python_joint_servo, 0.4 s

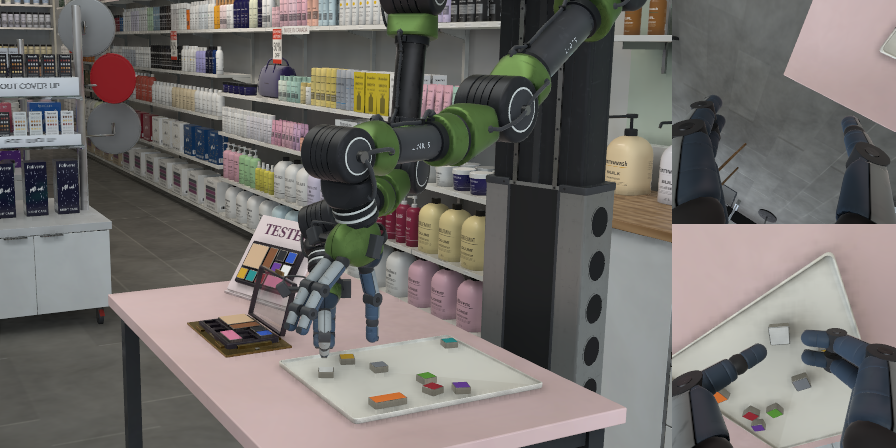R joints -18 1 87 22 -53 144, 495 -52 905, 0 0 -100, -69 -72 1, 33, tips 0 -26 130, 12 25 130, -12 25 131. L joints 0 50 39 0 -111 0, 736 221 1065, 30 0 -95, -95 0 -30, 126, tips 0 75 145, 12 -74 147, -12 -74 147. Torso joints 816. Base. Camera 1583 1071 1439, -69 -70 -19, -71 70 1
right.servo_j([-0.313, 0.013, 1.511, 0.389, -0.929, 2.505])
right.gripper.move(0.033)
right.move_thumb(0.000, -0.026, 0.130)
right.move_index(0.012, 0.025, 0.130)
right.move_middle(-0.012, 0.025, 0.131)
left.servo_j([-0.002, 0.871, 0.682, -0.001, -1.944, 0.002])
left.gripper.move(0.126)
left.move_thumb(0.000, 0.075, 0.145)
left.move_index(0.012, -0.074, 0.147)
left.move_middle(-0.012, -0.074, 0.147)
torso.move(0.816)
base.move(0.000, 0.000, 0.000)

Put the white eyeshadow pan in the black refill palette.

right.servo_j([-0.333, 0.025, 1.457, 0.382, -0.870, 2.526])
right.move_thumb(0.000, -0.025, 0.130)
left.servo_j([-0.002, 0.870, 0.684, -0.001, -1.945, 0.002])
